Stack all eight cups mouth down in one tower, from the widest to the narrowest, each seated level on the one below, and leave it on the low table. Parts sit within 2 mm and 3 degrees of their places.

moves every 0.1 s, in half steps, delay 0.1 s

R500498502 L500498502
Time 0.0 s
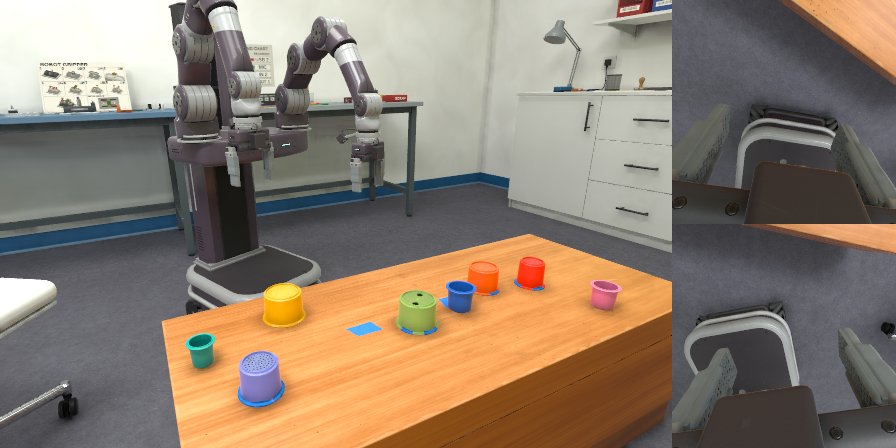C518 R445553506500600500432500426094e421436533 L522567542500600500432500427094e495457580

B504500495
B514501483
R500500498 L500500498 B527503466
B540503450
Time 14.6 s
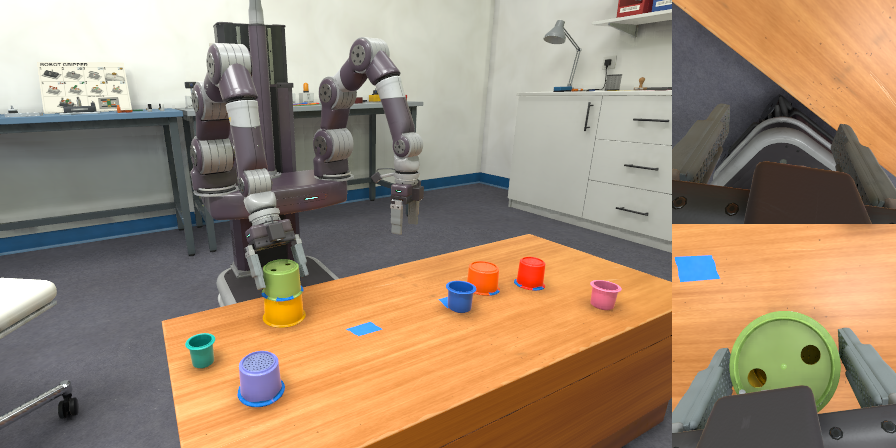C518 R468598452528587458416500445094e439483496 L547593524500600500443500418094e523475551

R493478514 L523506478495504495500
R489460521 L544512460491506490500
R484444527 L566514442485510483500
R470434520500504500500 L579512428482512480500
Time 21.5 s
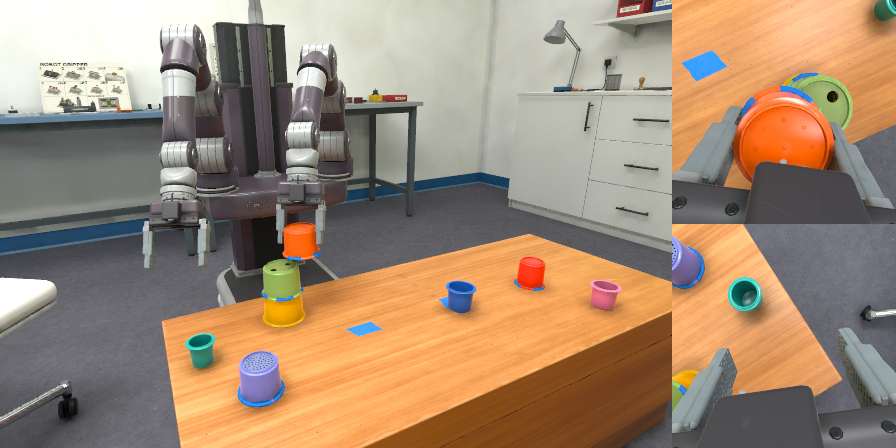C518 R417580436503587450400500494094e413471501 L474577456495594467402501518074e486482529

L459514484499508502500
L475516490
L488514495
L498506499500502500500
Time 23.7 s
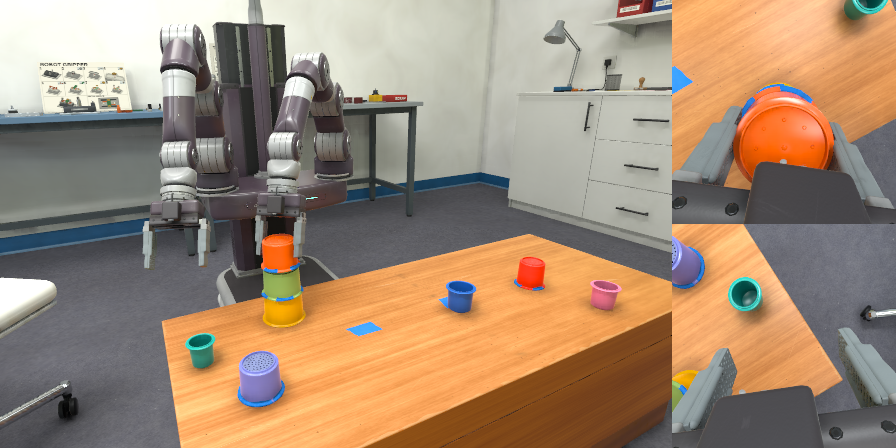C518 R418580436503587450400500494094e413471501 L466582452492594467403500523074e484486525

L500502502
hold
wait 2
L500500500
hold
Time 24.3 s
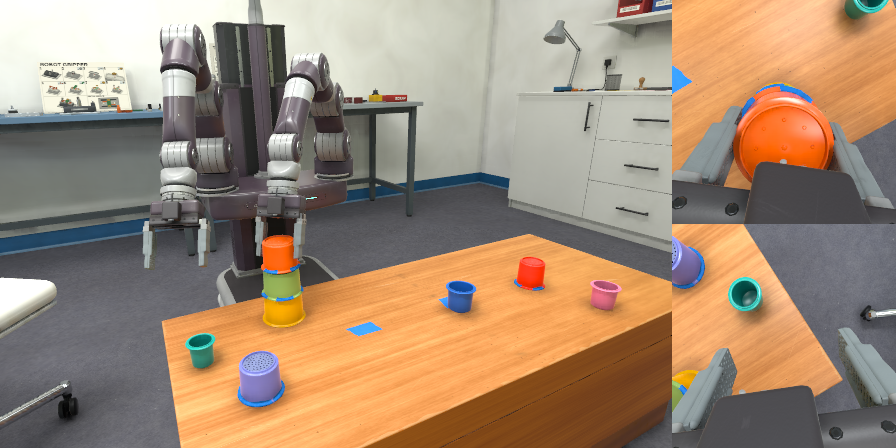C518 R418580436503587450400500494094e413471501 L466583452492594467403500523074e483486525

hold
L500498502498500500520
hold
L502498501500500500500
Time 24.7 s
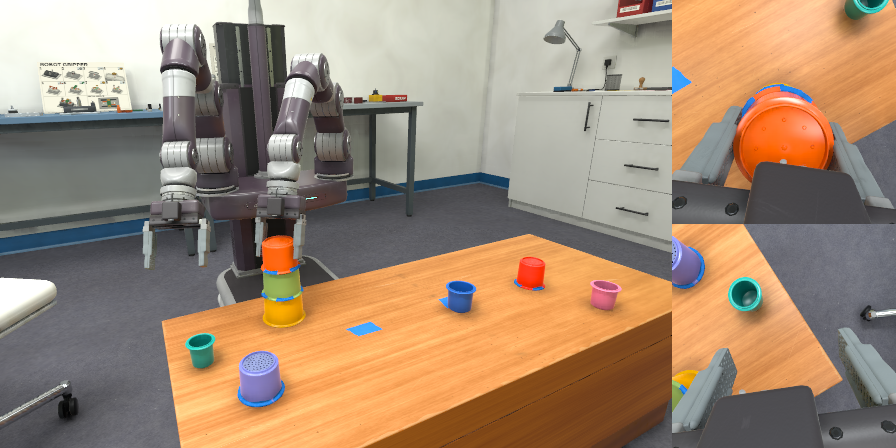C518 R418580436503587450400500494094e413471501 L466583452492594466403500523094e483486525

hold
R502498500 L500496502
R517506485500496500500 L500482506
R537518468502490501500 L501466512
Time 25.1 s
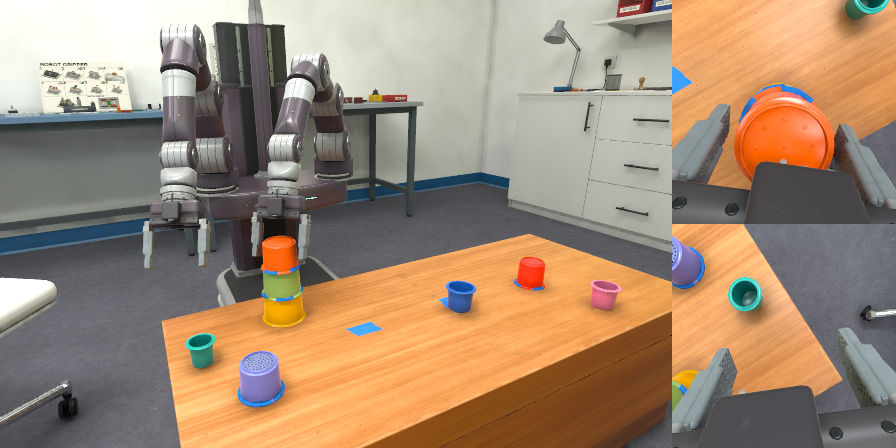C518 R418581435503587450400500494094e414472500 L467583452492594467403500523094e484486526

R564532453507484502500 L502448516
R585538445511480501500 L505436519
R598532438511478501500 L515428527500498500500
R603522433509478502500 L528428538500496500500
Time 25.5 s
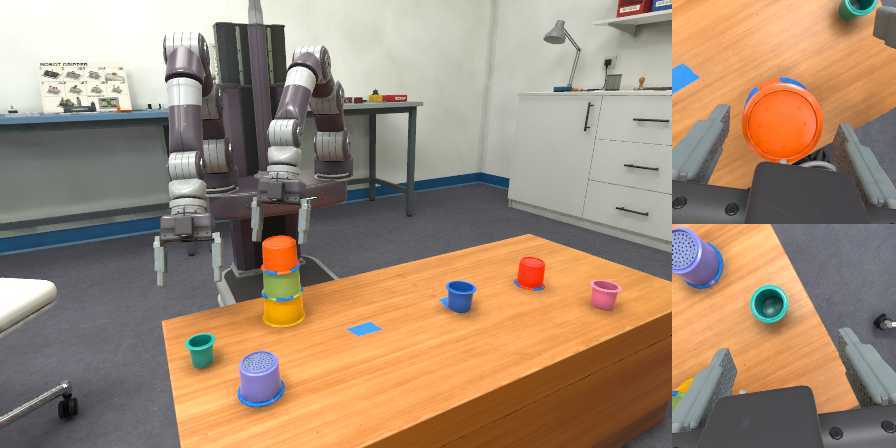C518 R431588425508590456402500482094e421481488 L467572456492594466403500522094e485478533

R601520427507482502500 L551446553502490500500
R596526422507484502500 L572470564502484500500
R587530418507486502500 L582492572502480500500
R576532419506488500500 L583502574502480500500
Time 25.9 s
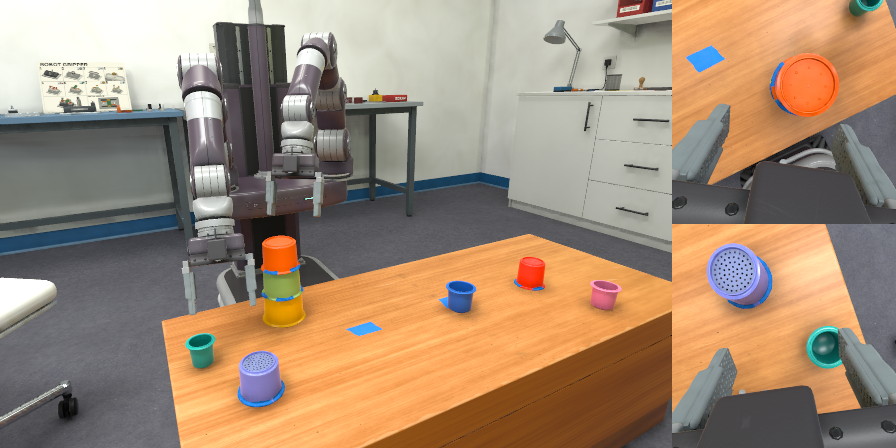C518 R450594409511593464405499470094e431495477 L479563466495594465401500514094e492470546

R558532436504492501500 L578508579502480500500
R540528455502496500500 L572508579502480500500
R521516476 L556502566501482498500
L539498548501488498500
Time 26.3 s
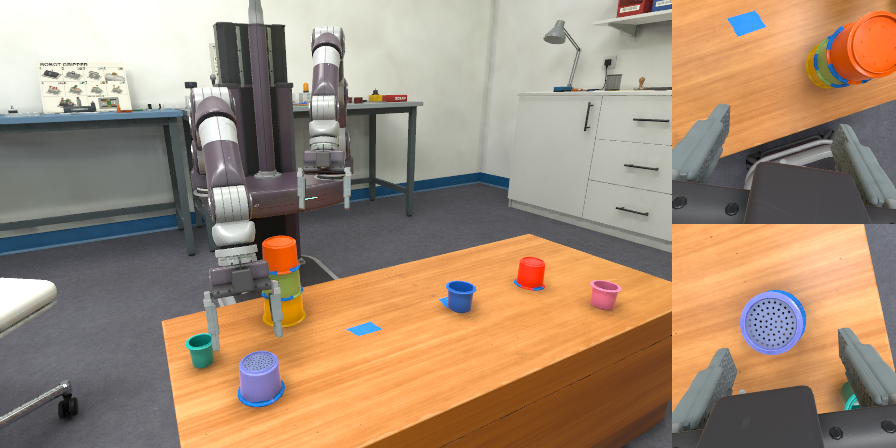C518 R461600396512594468406500466094e435509470 L494564482499594465400499500094e496466557

L521498528
L509500512502498500500
R500498500
hold
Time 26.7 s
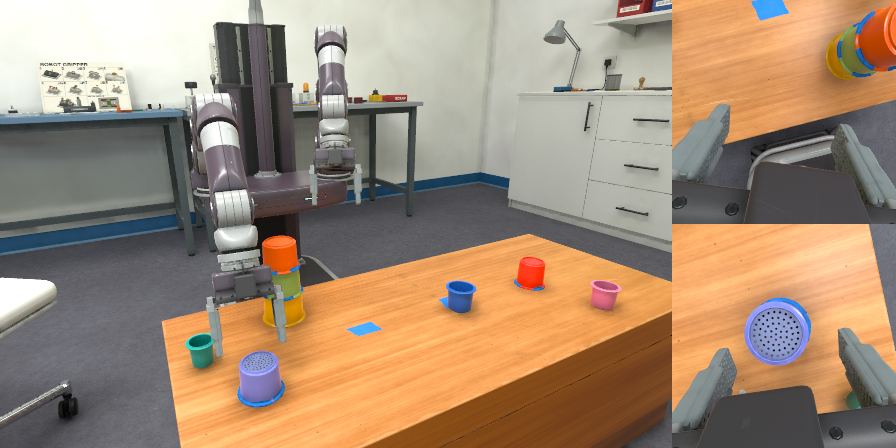C518 R461601396512594468406500466094e435509470 L498564486501594466400500497094e497465560

R502500500
R508518498
R516536496
R518546491
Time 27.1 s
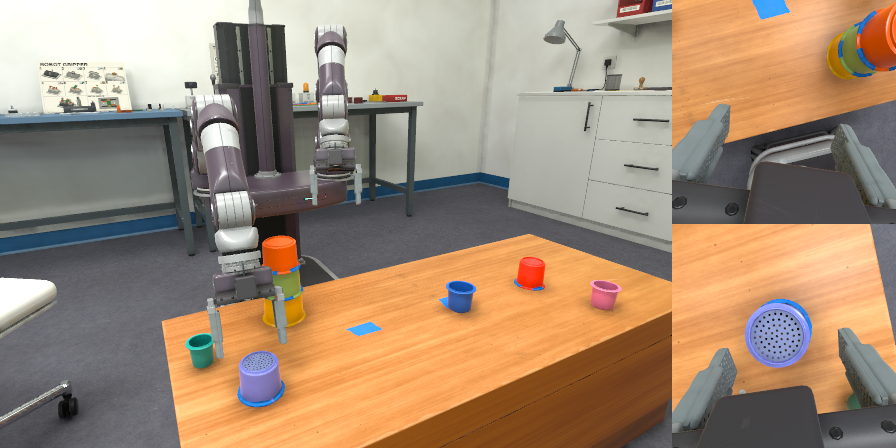C518 R462603396512594468406500466094e436513469 L498564486501594466400500497094e497465560

R514546490500500500500
R508538490
R506528490
R504518493
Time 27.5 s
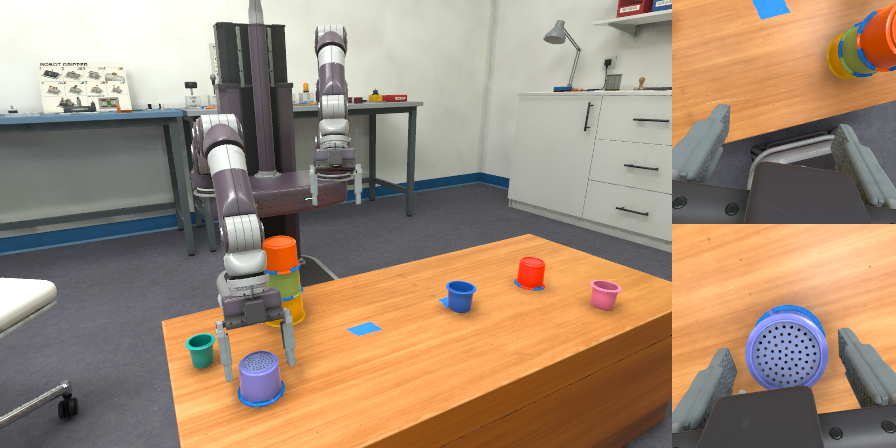C518 R465612393512594468406500465094e438522467 L498564486501594466400500497094e497465560

R503510495
R501504498
R500500500
hold
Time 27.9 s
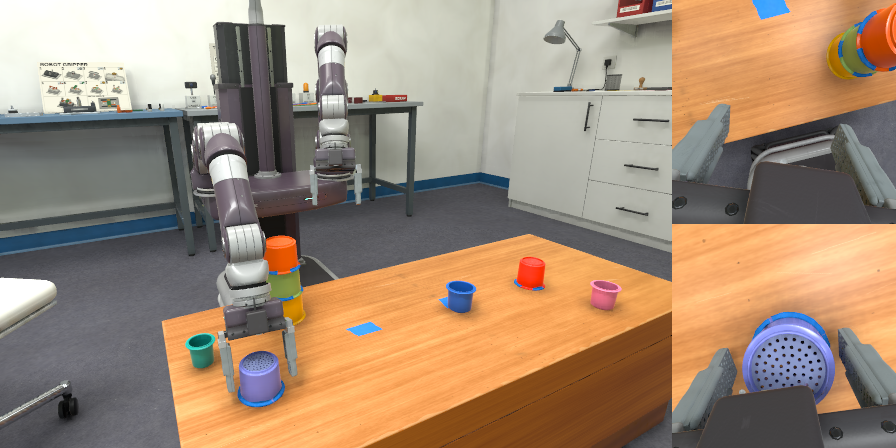C518 R466615392512594468406500465094e438524466 L498564486501594466400500497094e497465560

hold
hold
R500498502500500500466
hold
hold
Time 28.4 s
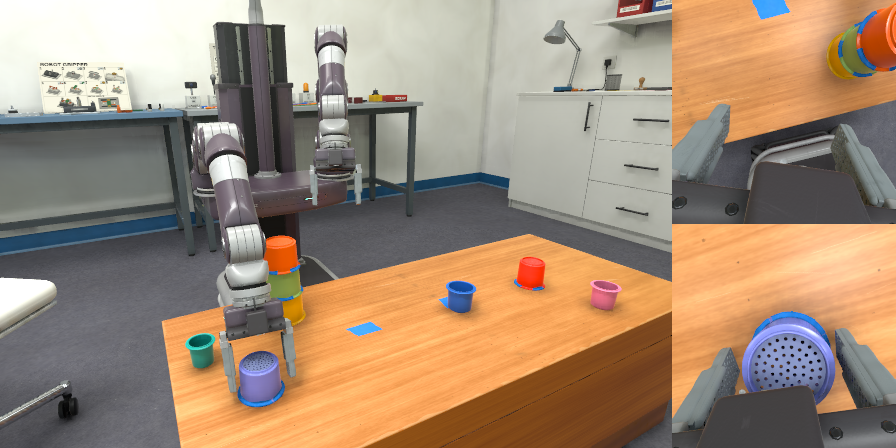C518 R466615392512594468406500465068e438524466 L498564486501594466400500497094e497465560

hold
R500488500
R500474500
R500448502
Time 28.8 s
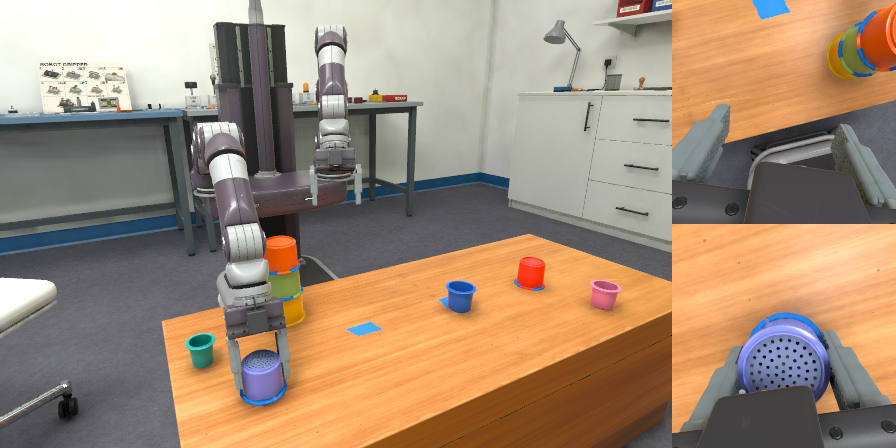C518 R466613392512594468406500465068e438523467 L498564486501594466400500497094e497465560

R499424502
R498410500
R496412499
R498434499
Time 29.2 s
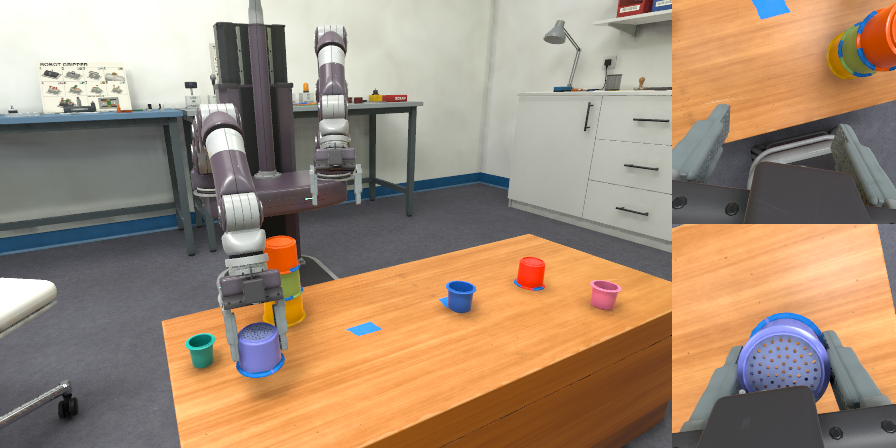C518 R465597392512594468406500465068e437512469 L498564486501594466400500497094e497465560

R498466500
hold
hold
hold
R501478512
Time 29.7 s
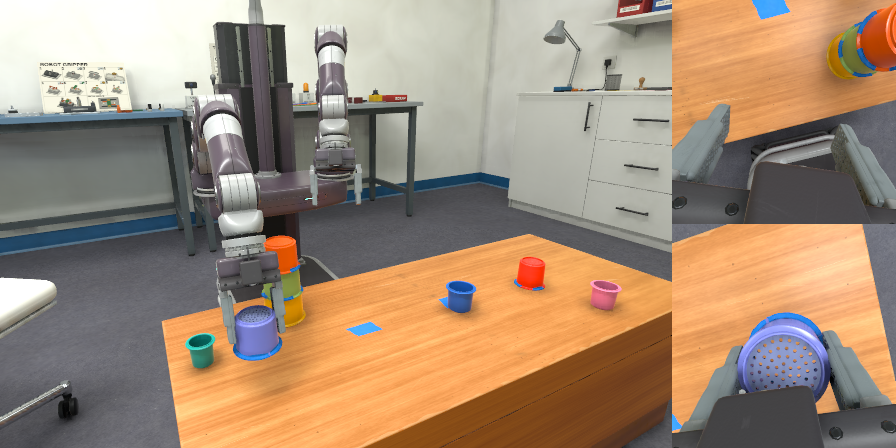C518 R465593392512594468406500465068e436510470 L498564486501594466400500497094e497465560

R503456526500498500500
R502436549500496500500
R501428570
R500422589502494501500
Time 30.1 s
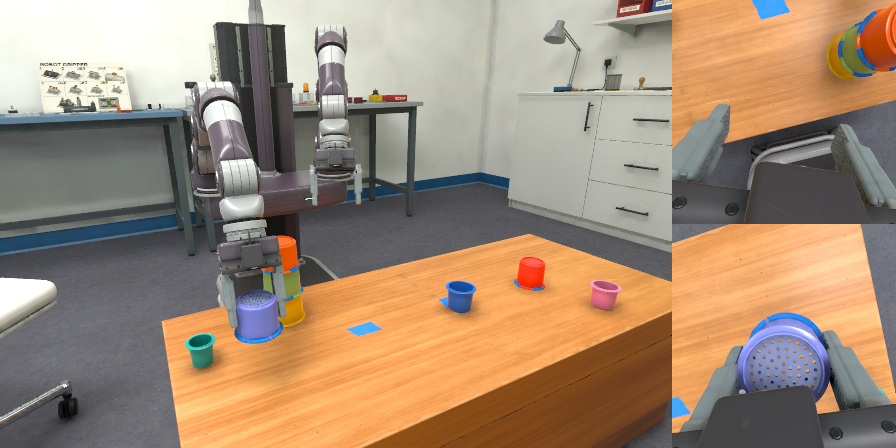C518 R465584399513594467407500464068e435496477 L498564486501594466400500497094e497465560

R496422598502492501500
R495428604502490501500
R496438608502490501500
R497448610502490501500
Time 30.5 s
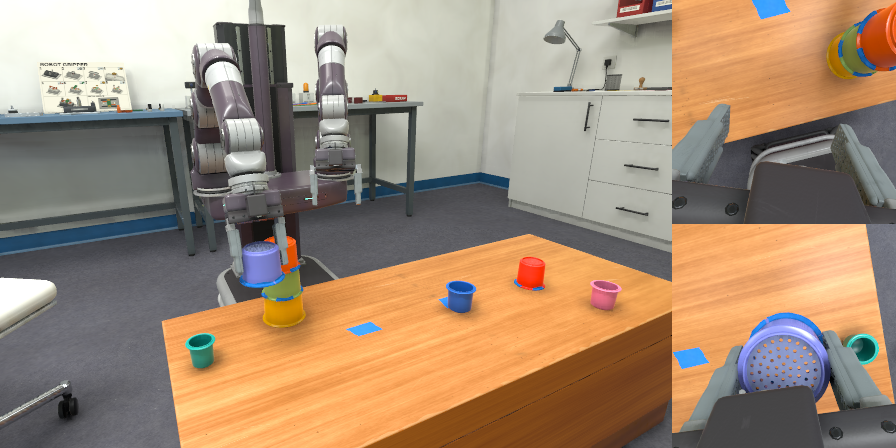C518 R465569419514594468409500459068e432477494 L498564486501594466400500497094e497466560

R499458612502488500500
R502468605502488500500
R503478594502488501500
R506496581502488501500
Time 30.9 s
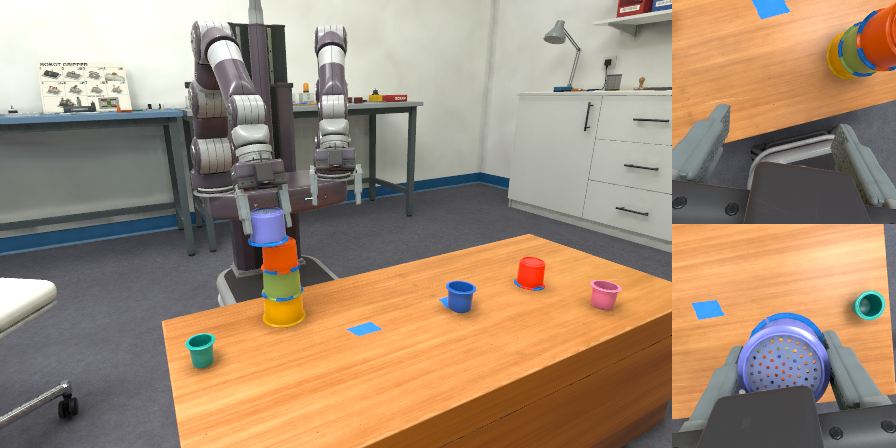C518 R465561441517593469412500452068e428467510 L498564486501594466400500497094e497466560

R510512565502488501500
R511524545502492500500
R510528524502494500500
R507526511
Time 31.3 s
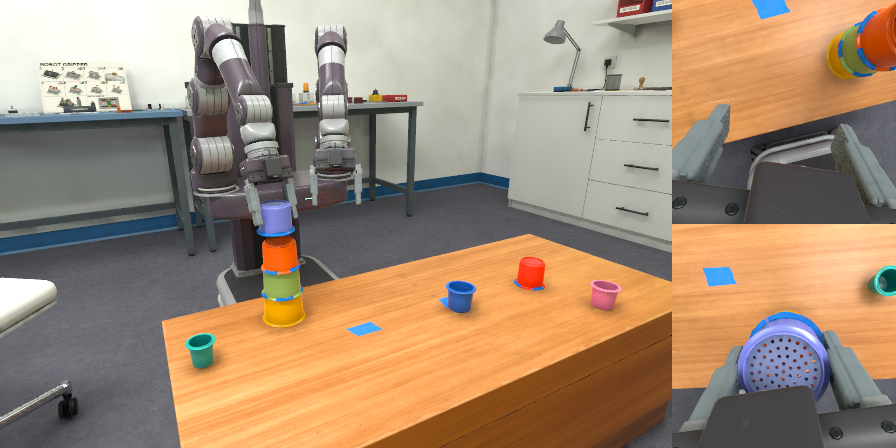C518 R467564452518594471416500446068e428466514 L498564486501594466400500497094e497466560

R505516505500498500500
R502506501
hold
hold
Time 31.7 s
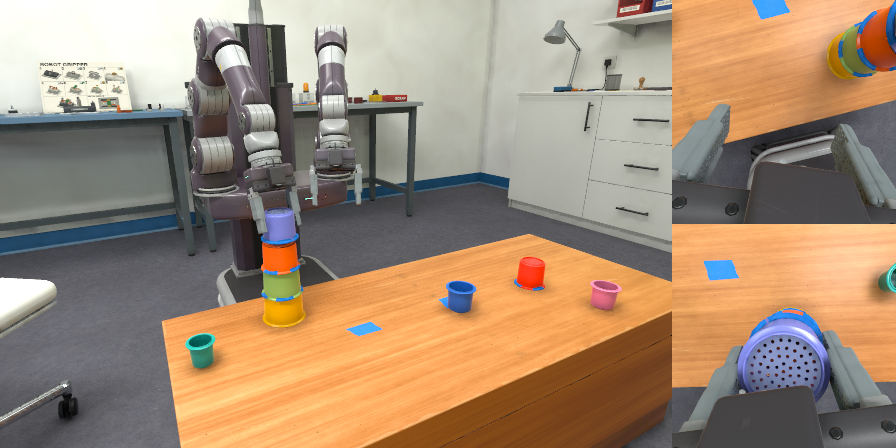C518 R468567453519594471416500445068e429467513 L498564486501594466400500497094e497466560

hold
R499498502
hold
R499500502
R498502500
R500504500
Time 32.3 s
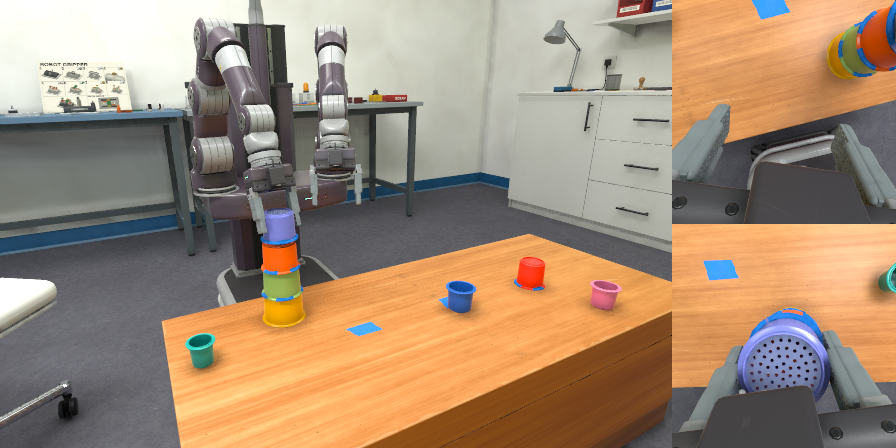C518 R468568453519594471416500445068e429467513 L498564486501594466400500497094e497466560

R500506500
R500506502
R500506502
hold
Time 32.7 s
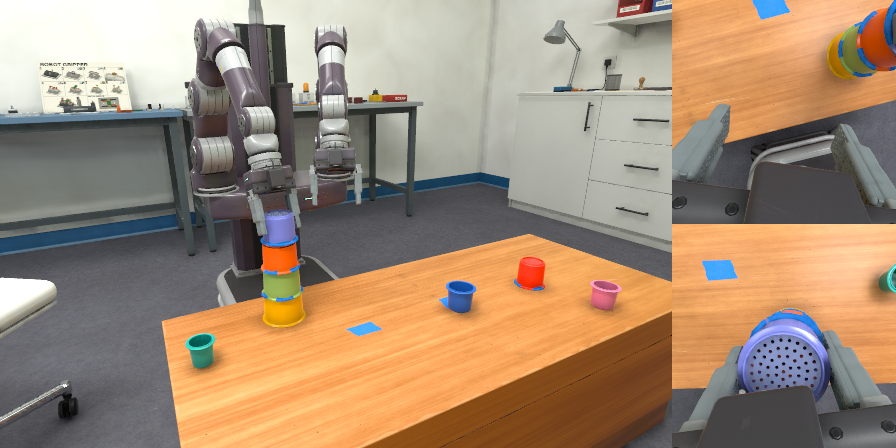C518 R468568453518594471416499445068e429468512 L498564486501594466400500497094e497465560

R500506502
hold
hold
R500498502
R500492502500500500500
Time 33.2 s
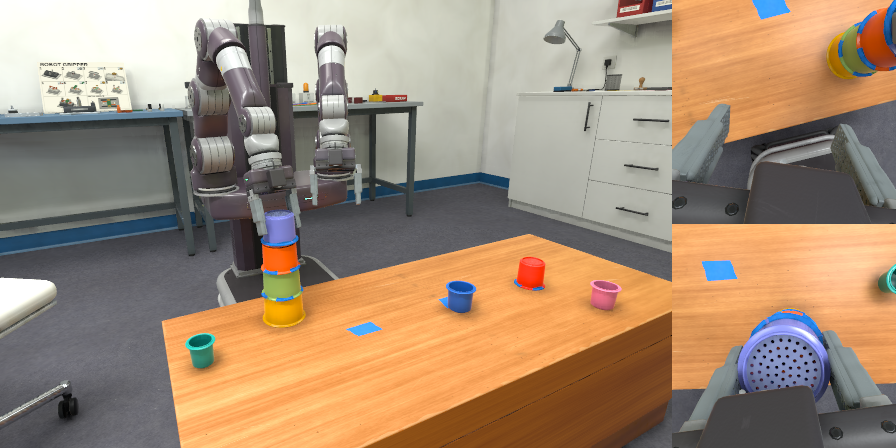C518 R468568453518594471416499445068e429468512 L498564486501594466400500497094e497466560

hold
R499496502
R497502503
R496506501
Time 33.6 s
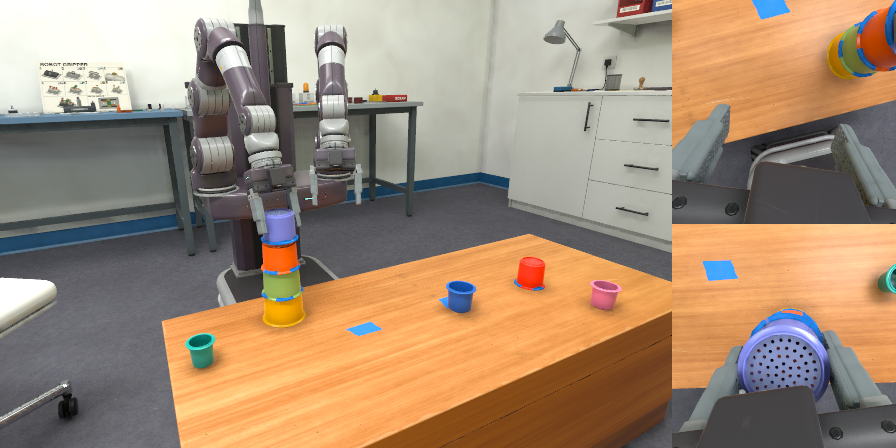C518 R468568453518594471416499445068e429467513 L498564486501594466400500497094e497466560

R498508500
R500508502
hold
hold
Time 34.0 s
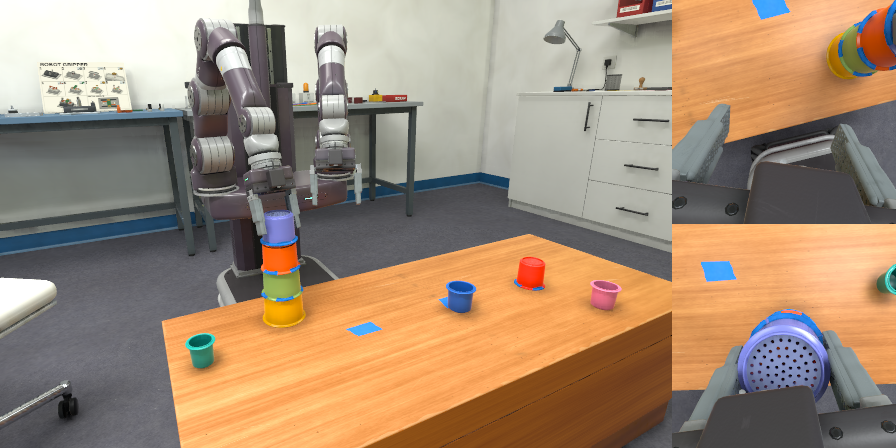C518 R468568453518593469416498445068e429467512 L498564486501594466400500497094e497465560

hold
R501496504502500500500
R503488503
R502488501502500500500
R500494500504500499500
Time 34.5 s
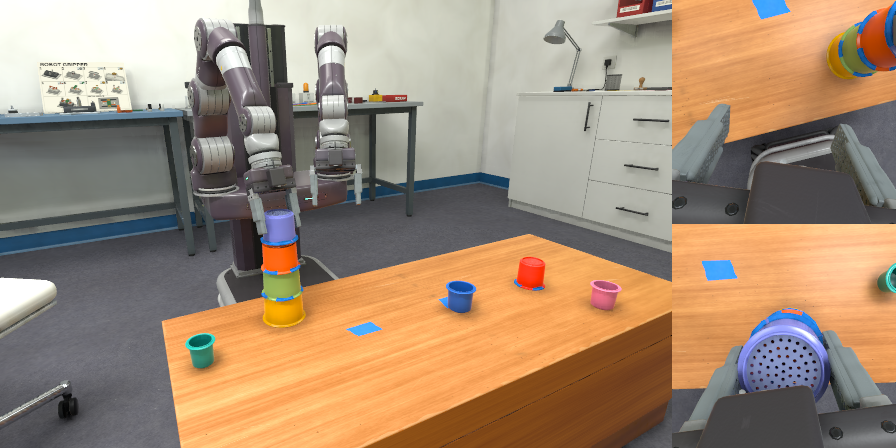C518 R468567453518594470416499445068e429467513 L498564486501594466400500497094e497466560

hold
hold
R500498500
hold
hold
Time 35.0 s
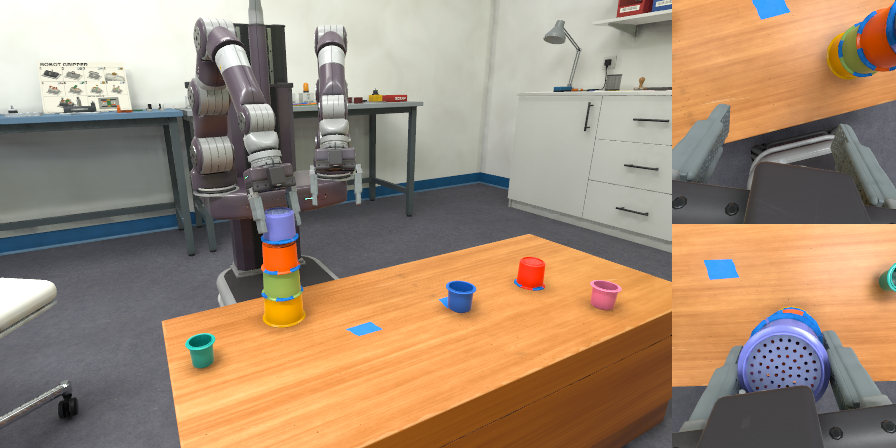C518 R468567453519594472416500445068e429467513 L498564486501594466400500497094e497466560

R498500500
R496500501
R496502501
R498502500
R498504500
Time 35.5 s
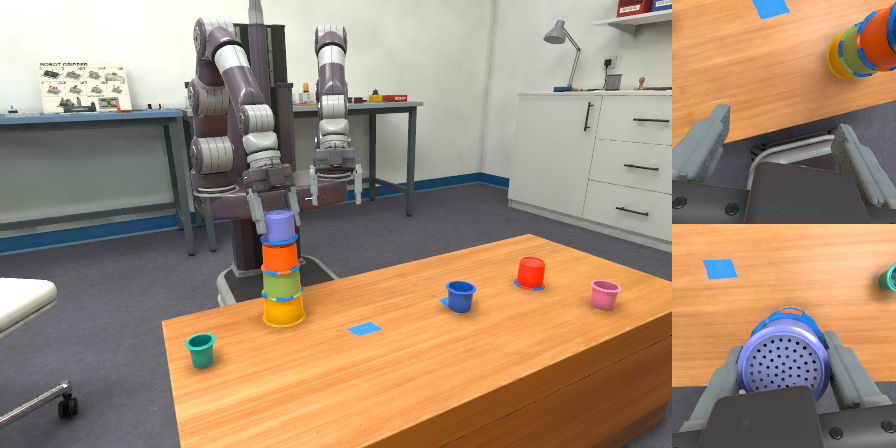C518 R468568453519594472416500445068e429467512 L498564486501594466400500497094e497466560

R498504500
R498506500
R500506500
hold
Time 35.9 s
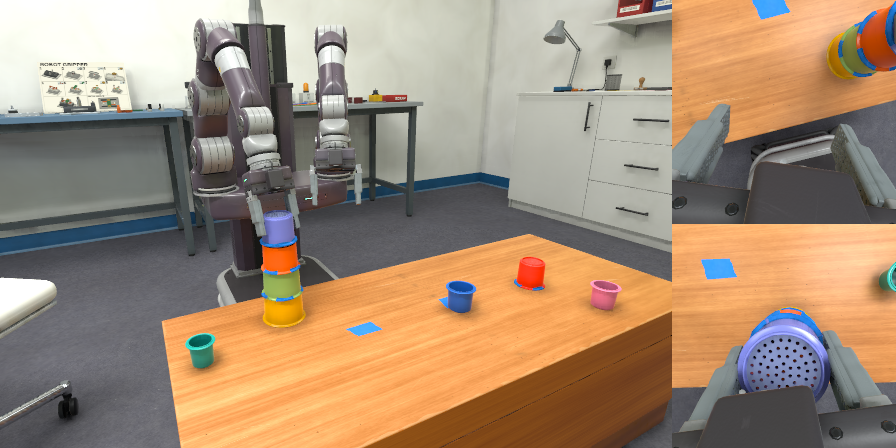C518 R468569453519594472416500445068e429468511 L498564486501594466400500497094e497466560

hold
hold
R499500502500500500522
hold
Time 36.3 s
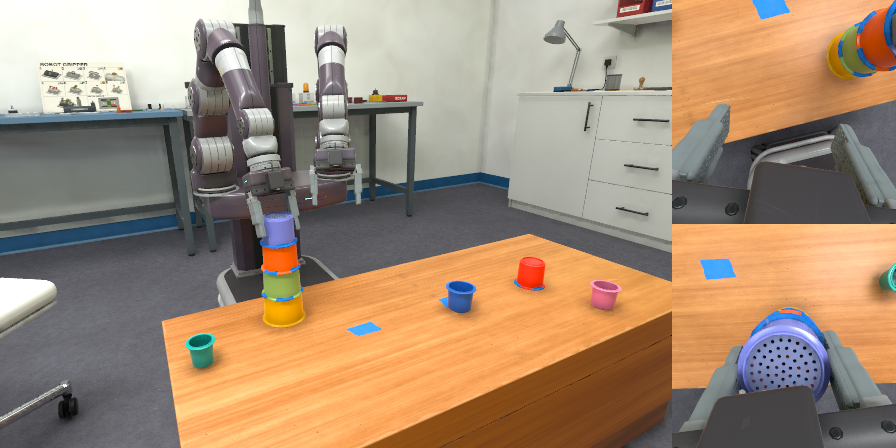C518 R468569452519594472416500445068e429468511 L498564486501594466400500497094e497466560

hold
R500498500
R499490502 L511502495500496500500
R498476507 L531510486498490500500
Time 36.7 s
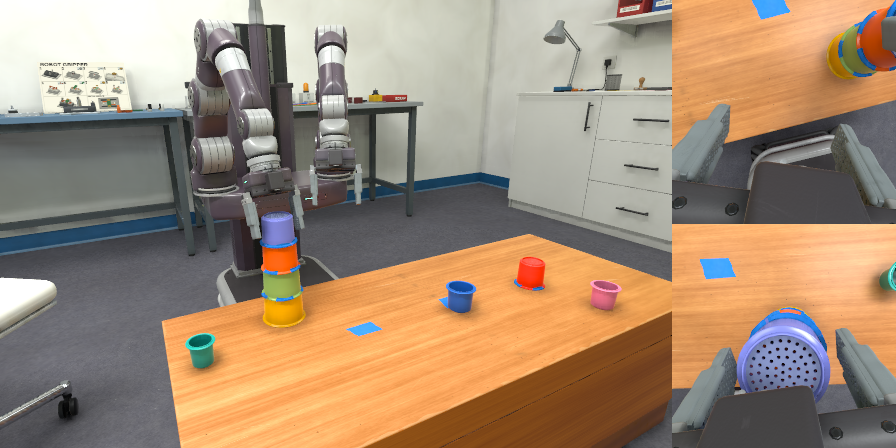C518 R467569453519594472416500445090e429468512 L499564486502594466400500496094e497466559

R495458514 L561520480498482500500
R492440517 L590528479496474499500
R479428514500504500500 L610530485495470497500
R456424505500510502500 L618528495495468497500
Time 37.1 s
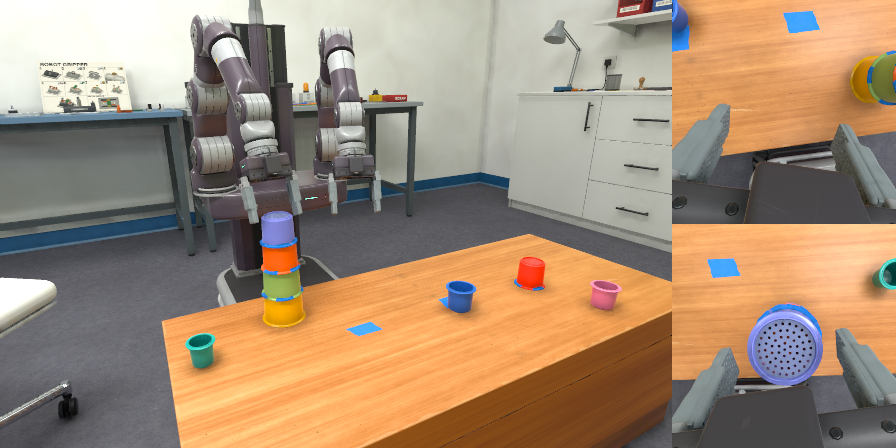C518 R465558455519594471416500446090e424464519 L516570481507593465402500480094e502469552

R429438489500518502500 L620524503495468497500
R402464473500528500500 L621522506495468495500
R385486463500536500500 L624522510495468495500
R377496461500540502500 L625524514495468495500
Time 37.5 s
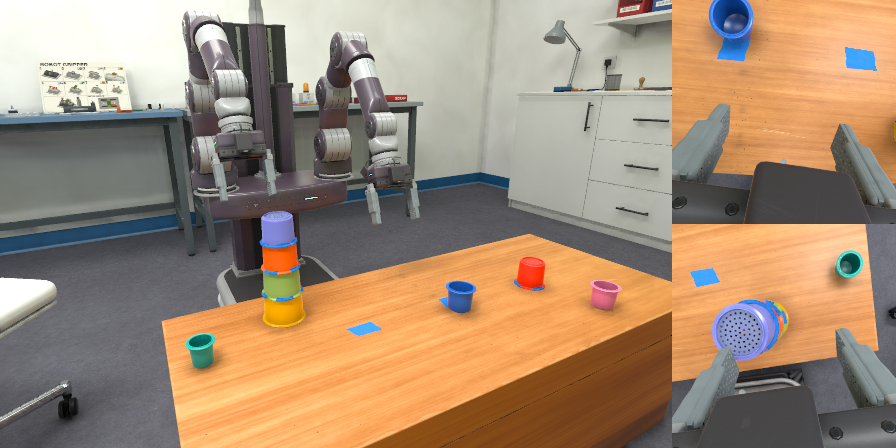C518 R447549451514594469407501462090e417461525 L540575482516592464409499458094e511473547

R376500467500538502500 L624526518495470495500
R373502472500538502500 L623526521495470495500
R386502481500534502500 L623524522495472495500
R413500491499526504500 L624526524497474495500
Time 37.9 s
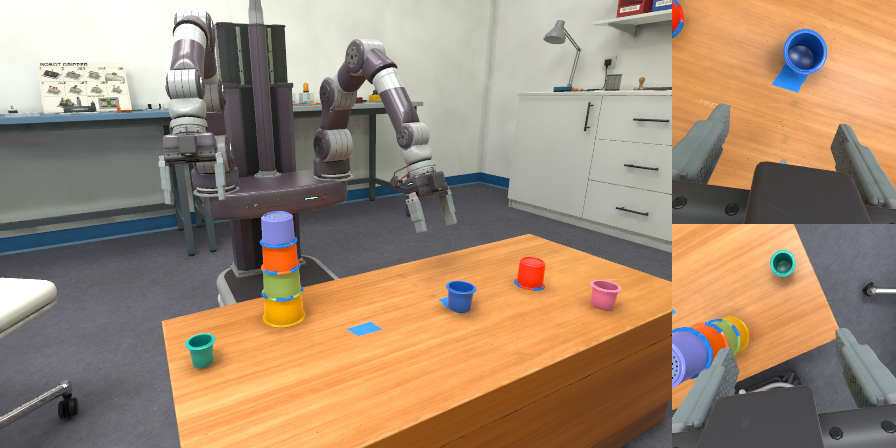C518 R423550445506594467401502487090e412461524 L566580485524591465419499441094e523478544

R446498499499516504500 L622530525497474495500
R473498501 L622532525496476493500
R492498500500504502500 L621532521496478493500
L620532519496478493500
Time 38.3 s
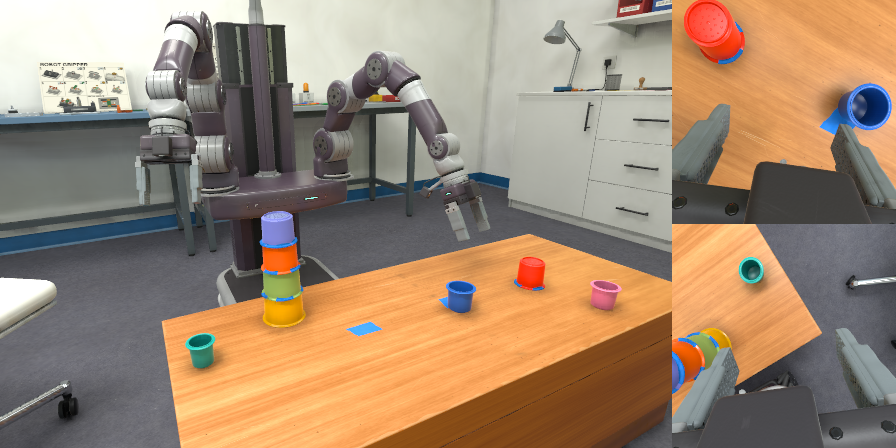C518 R416550445502594467400500494090e411461524 L590587488532589468430500428094e536487541

L615536516497480495500
L612536511497484495500
L597536507497488495500
L568530501497492495500
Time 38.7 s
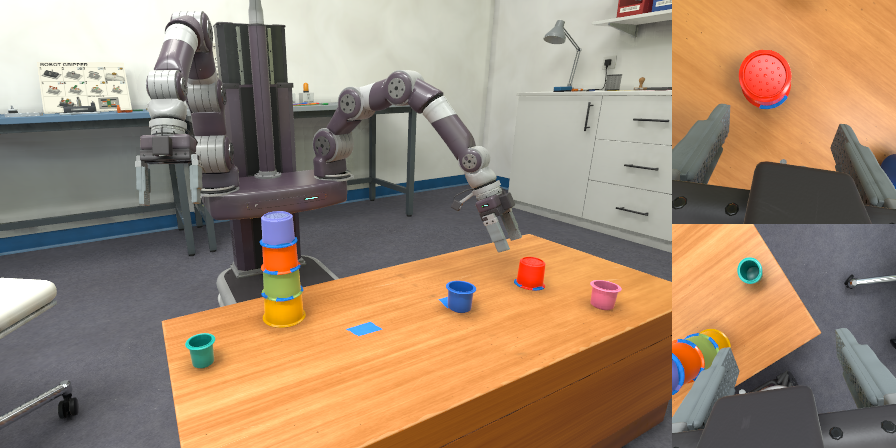C518 R416550445502594467400500495090e411461524 L613596490538588471439500421094e549500540

L539520498
L516508500499498496500
hold
hold
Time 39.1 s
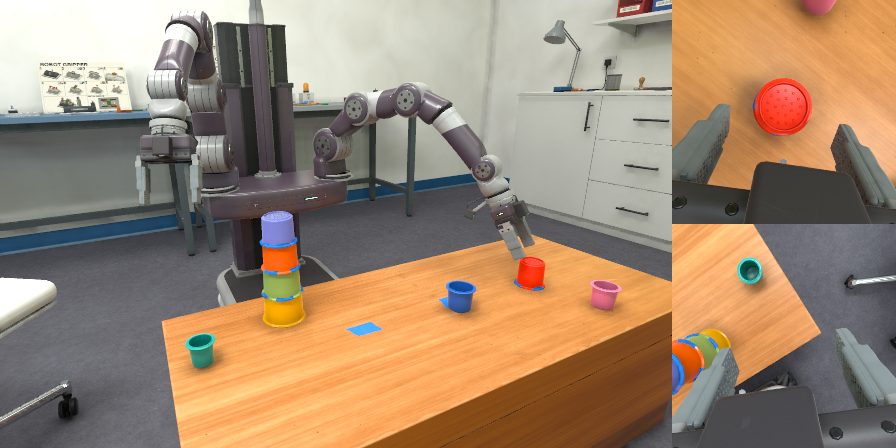C518 R416550445502594467400500495090e411461524 L618599490540587471441500420094e551505539

hold
hold
L498498499
hold
hold
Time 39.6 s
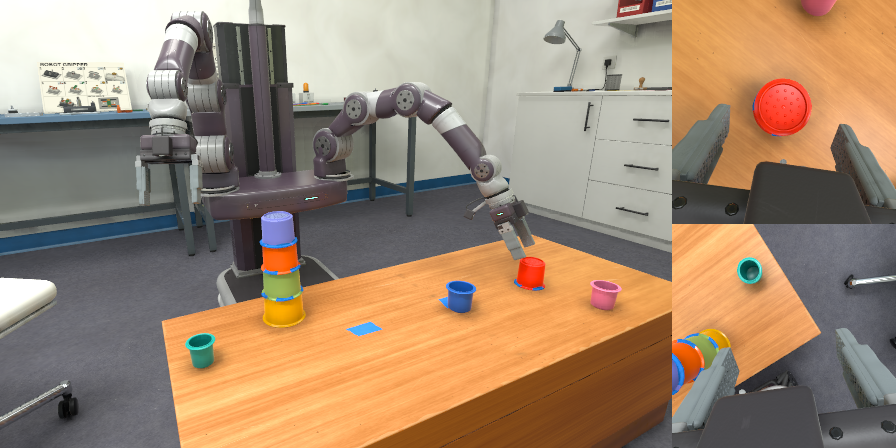C518 R416550445502594467400500495090e411461524 L618599490540587471441500420094e551505539

hold
L511522495
L522546490
L524556490
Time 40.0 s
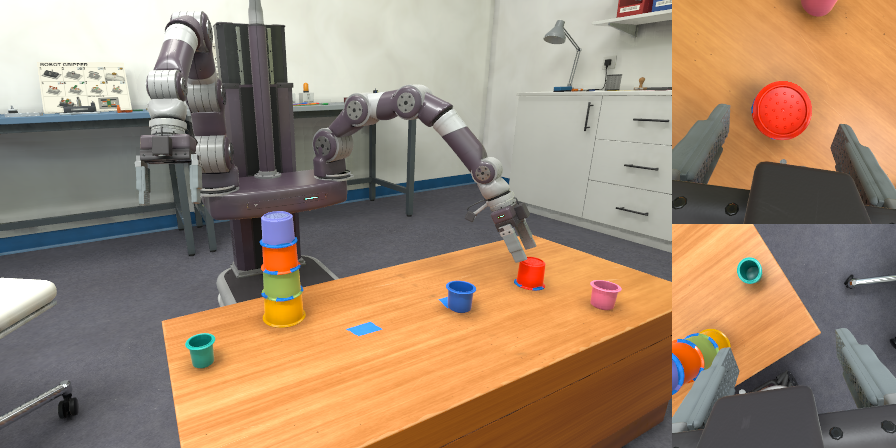C518 R416550445502594467400500495090e411461524 L620603489540587471441500420094e553510538

L522546488
L514534490
L511524493
L505512497
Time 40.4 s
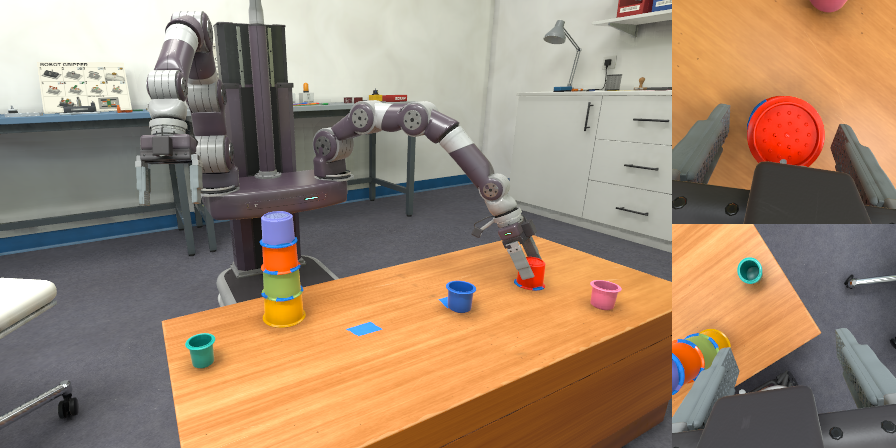C518 R416550445502594467400500495090e411461524 L624612487540587471441500420094e556518536

L504506499
hold
hold
hold
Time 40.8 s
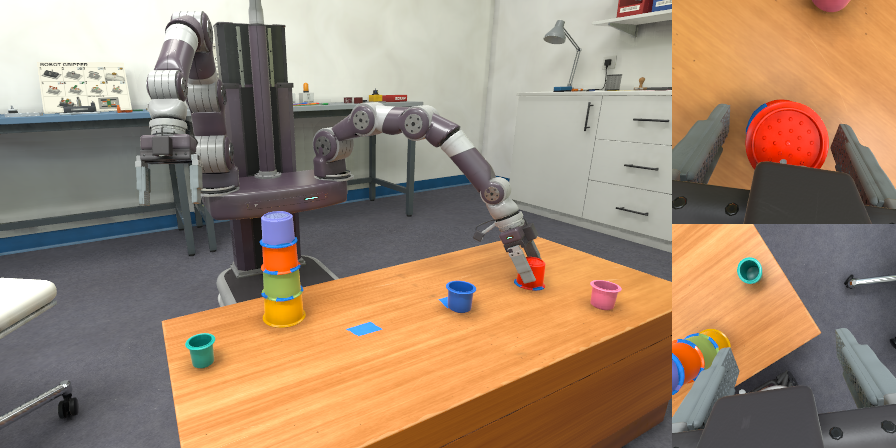C518 R416550445502594467400500495090e411461524 L624613486540587471441500420094e557520536

L498498500500500500460
hold
hold
hold
L500488502
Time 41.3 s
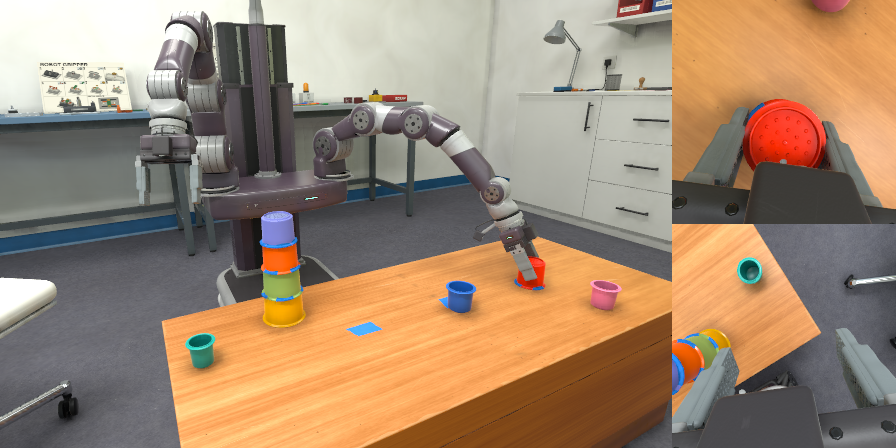C518 R416550445502594467400500495090e411461524 L624613486540587471441500420062e557520536

L500470502
L500446500
L497424497
L499416496500500500500
